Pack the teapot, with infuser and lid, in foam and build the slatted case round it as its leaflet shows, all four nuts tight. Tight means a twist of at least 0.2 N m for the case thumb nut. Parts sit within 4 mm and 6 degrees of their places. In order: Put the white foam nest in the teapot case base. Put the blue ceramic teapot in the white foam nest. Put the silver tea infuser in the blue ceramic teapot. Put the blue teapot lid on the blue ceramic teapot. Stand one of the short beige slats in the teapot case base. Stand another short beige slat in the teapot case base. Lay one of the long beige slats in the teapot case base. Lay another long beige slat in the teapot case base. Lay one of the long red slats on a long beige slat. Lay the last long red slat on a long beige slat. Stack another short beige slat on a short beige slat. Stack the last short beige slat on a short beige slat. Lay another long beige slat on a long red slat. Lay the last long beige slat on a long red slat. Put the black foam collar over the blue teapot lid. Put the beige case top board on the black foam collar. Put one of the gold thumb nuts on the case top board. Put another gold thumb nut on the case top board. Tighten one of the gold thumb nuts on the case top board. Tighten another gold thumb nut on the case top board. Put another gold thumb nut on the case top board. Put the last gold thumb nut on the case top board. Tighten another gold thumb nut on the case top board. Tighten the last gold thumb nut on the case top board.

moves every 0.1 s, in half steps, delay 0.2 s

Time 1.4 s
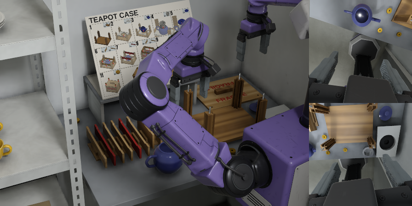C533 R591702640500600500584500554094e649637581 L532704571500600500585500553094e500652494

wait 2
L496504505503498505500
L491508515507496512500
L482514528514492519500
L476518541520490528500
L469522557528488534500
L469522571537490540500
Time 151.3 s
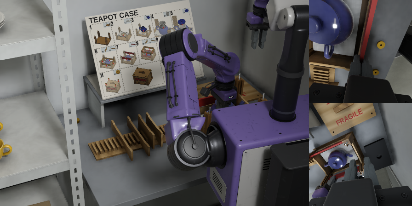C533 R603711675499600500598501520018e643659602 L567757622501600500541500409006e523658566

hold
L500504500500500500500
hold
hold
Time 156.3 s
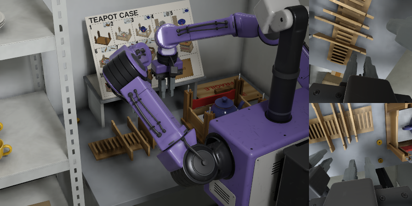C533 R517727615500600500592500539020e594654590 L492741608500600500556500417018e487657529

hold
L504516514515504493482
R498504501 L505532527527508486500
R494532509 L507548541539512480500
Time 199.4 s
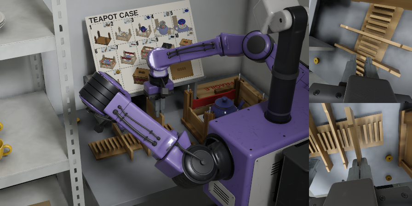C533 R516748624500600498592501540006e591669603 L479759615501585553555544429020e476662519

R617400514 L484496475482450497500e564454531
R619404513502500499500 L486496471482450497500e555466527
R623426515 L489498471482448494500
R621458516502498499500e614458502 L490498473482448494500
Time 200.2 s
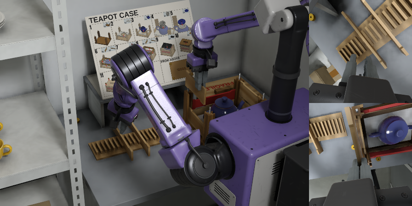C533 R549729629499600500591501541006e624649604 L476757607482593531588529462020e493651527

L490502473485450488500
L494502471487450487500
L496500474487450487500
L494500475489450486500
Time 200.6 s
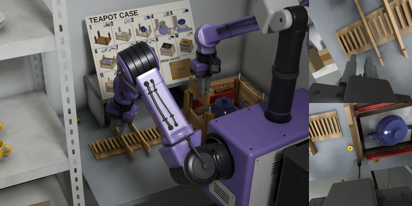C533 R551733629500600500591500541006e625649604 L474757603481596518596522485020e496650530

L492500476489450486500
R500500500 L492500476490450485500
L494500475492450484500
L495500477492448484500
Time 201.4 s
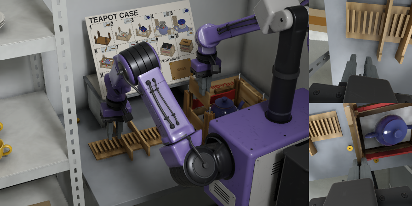C533 R551733629500600500591500541006e625649604 L472757596493600502593506537020e496651531

L497498483500466488500
hold
hold
L502500499499498498500
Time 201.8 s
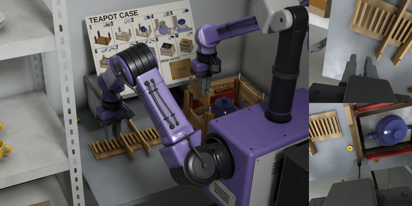C533 R551733629500600500591500541006e625649604 L471757593499600500584500555020e494651530

hold
hold
L500500500
R499500498501500502500
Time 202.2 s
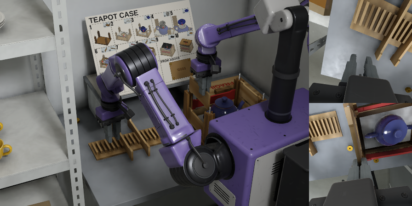C533 R551733629500600500591500541006e625649604 L471757593500600500583500556020e494651530

R500500496504500502500
R499502494507500503500
R499506494508500505500
R499512494507500503500
R501514497
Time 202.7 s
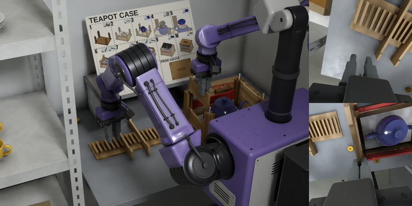C533 R551733628499600501591500541006e625649604 L471757593500600500583500556020e494651530

R501514497504500502500
R502512496
R502508496501500502500
R502506496497500499500
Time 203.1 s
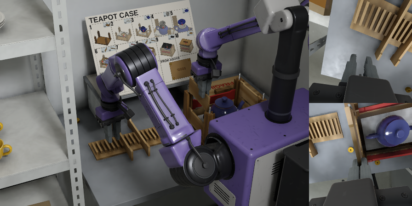C533 R551735628498600504591500541006e625648603 L471757593500600500583500556020e494652530

R501508497493500497500
R498510501491500496500
R498512504490500495500
R498510504
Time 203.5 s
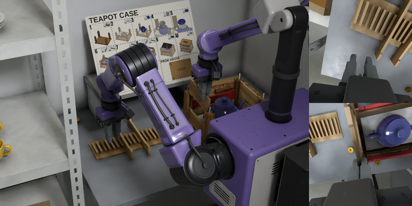C533 R551737627498600503591501541006e625649604 L471757593500600500583500556020e494651530

hold
hold
hold
R498520501
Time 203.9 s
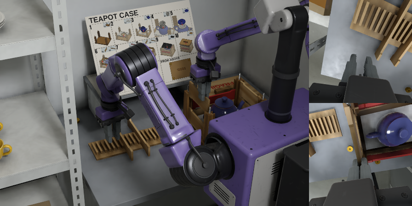C533 R550738628500600499591500541006e623650605 L471757593500600500583500556020e494651530

R498542501
R499562503e485524521
R499568503497500499500
R499558503
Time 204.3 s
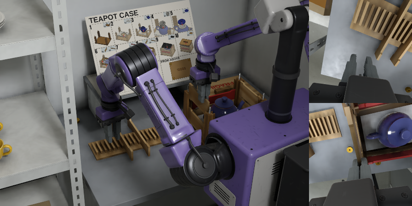C533 R550743628500600499591500541006e622652606 L471757593500600500583500556020e494651530

R498544501
R498526501
hold
hold
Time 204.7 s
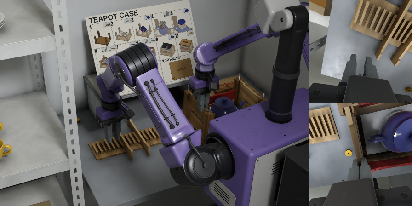C533 R550751628500600498591501541006e620655609 L471757593500600500583500556020e494651530

hold
R501508502
R501510502500500500515
R501510502500500500512
hold
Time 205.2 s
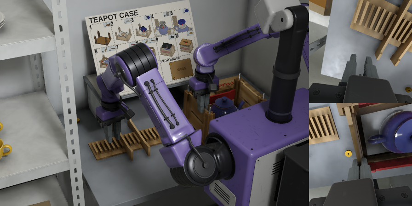C533 R550751628500600498591500541021e620655609 L471757593500600500583500556020e494651530

hold
R502492499 L502500496
R500464504 L506506480500496500500e497494488
R502430515 L510512463500490500500
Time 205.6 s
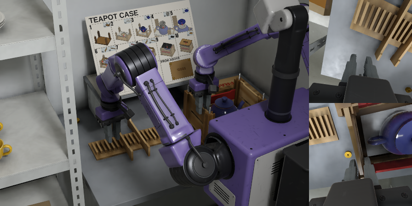C533 R550752628500600498591500541018e619656609 L471757593500600500583500556020e494651530

R506402539 L514518451500488500500
R512390561 L515516453500488500500
R519396587500498500500e526498505 L512512467500492500500
R520406608e517510513
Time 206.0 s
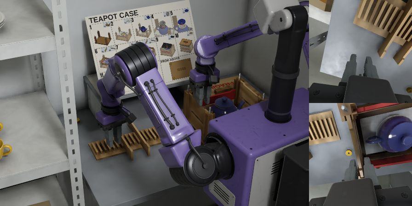C533 R551740632500600498591501541018e623653608 L473759587500600500580500560020e494649527

R522414623502496499500e507520519 L501504494
R524416629
R527416630503496501500
R528418624
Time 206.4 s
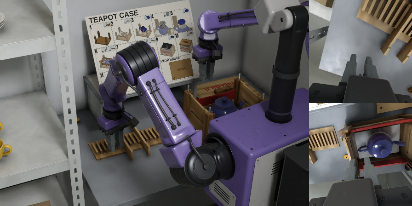C533 R554725650500600498591501542018e625655610 L474760585500600500579500561020e495649526

R526428609503498501500
R520442589
R513464558502498499500
hold
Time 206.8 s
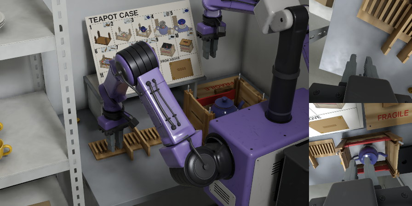C533 R558714668499600499590501544018e620659613 L474760585500600500579500561020e495649526

hold
hold
R500498500
hold
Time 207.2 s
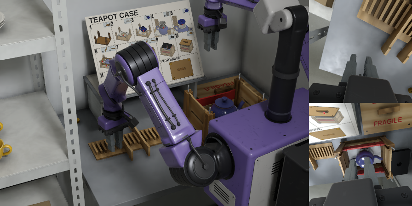C533 R559711671500600499590500544018e618661613 L474760585500600500579500561020e495649526

hold
B500500499
B500500490
B500500473
R506500501 L503498501 B500500453
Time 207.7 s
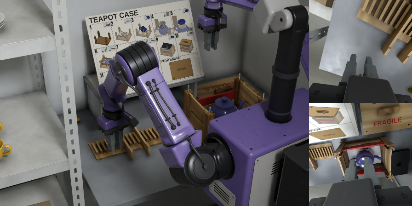C533 R560711672500600500590500544018e619661613 L474760585500600500579500561020e495649527

L505498504 B500500440
B500500436
B500500439
B500500450
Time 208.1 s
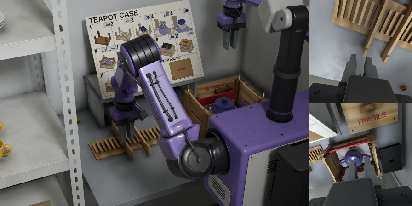C533 R585711675500600499595500530018e634661608 L487760603500600500588500548020e499649541

B500500467
R496500498502500499500
R494500499 L496500498
hold
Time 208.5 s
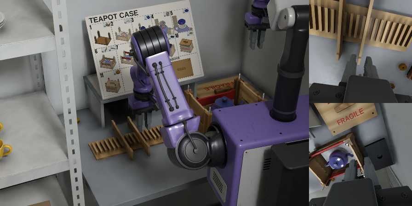C533 R603711675499600500598501520018e644661603 L497760613500600499592500539020e503649551

L498500497
hold
hold
hold
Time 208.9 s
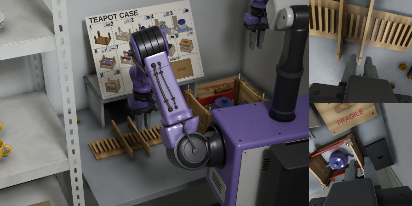C533 R601711675500600500598500520018e644661603 L497760612500600500592500539020e502648550

hold
L502522499
L504542500
L504558500
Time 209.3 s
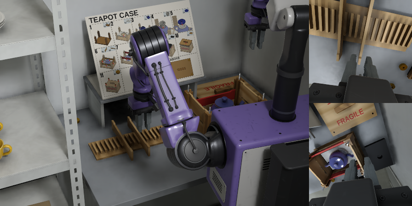C533 R601711675500600500598500520018e644661603 L497760612500600500592500539020e502649551

L503556501
L500540500
hold
hold
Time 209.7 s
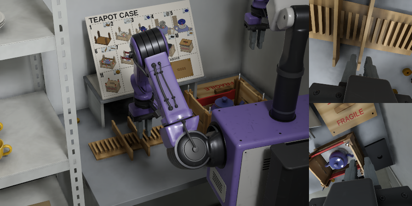C533 R601711675500600500598500520018e644661603 L497768612500600499592500539020e502652554

hold
hold
hold
L503514501
L504526500
